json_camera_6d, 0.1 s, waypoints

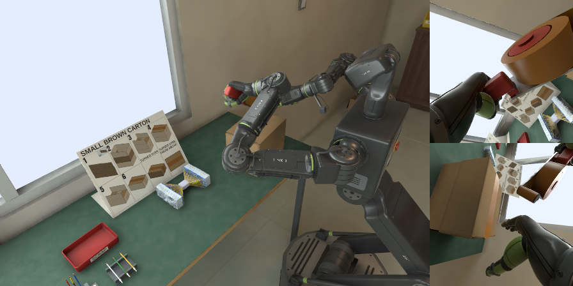R 305 -175 1398, -22 16 96, -95 20 -25, 96, tips 16 -12 123, 21 104 125, 4 106 125, -12 107 122, -28 103 103. L 43 -139 1142, -62 68 38, 55 73 -41, 0, tips 4 -53 108, 20 -32 76, 6 -35 76, -9 -27 73, -19 -29 74. Base. Camera 942, -6 -81 -58
{"right": {"position": [0.305, -0.175, 1.398], "rotation": [0.229, 0.968, -0.105, -0.948, 0.197, -0.251], "gripper": 0.096, "thumb": [0.016, -0.012, 0.123], "index": [0.021, 0.104, 0.125], "middle": [0.004, 0.106, 0.125], "ring": [-0.012, 0.107, 0.122], "little": [-0.028, 0.103, 0.103]}, "left": {"position": [0.043, -0.139, 1.142], "rotation": [0.556, 0.048, 0.830, 0.548, 0.729, -0.409], "gripper": 0.000, "thumb": [0.004, -0.053, 0.108], "index": [0.020, -0.032, 0.076], "middle": [0.006, -0.035, 0.076], "ring": [-0.009, -0.027, 0.073], "little": [-0.019, -0.029, 0.074]}, "base": [0.000, 0.000, 0.000]}

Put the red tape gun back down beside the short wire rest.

{"right": {"position": [0.304, -0.176, 1.397], "rotation": [0.228, 0.968, -0.104, -0.948, 0.196, -0.252], "gripper": 0.096, "thumb": [0.015, -0.011, 0.123], "index": [0.021, 0.105, 0.124], "middle": [0.004, 0.106, 0.125], "ring": [-0.012, 0.107, 0.122], "little": [-0.028, 0.104, 0.103]}, "left": {"position": [0.016, -0.064, 1.110], "rotation": [0.326, -0.142, 0.935, 0.824, 0.527, -0.208], "gripper": 0.000, "thumb": [0.011, -0.071, 0.097], "index": [0.020, -0.033, 0.075], "middle": [0.005, -0.032, 0.072], "ring": [-0.009, -0.027, 0.069], "little": [-0.016, -0.028, 0.068]}, "base": [0.000, -0.001, 0.000]}
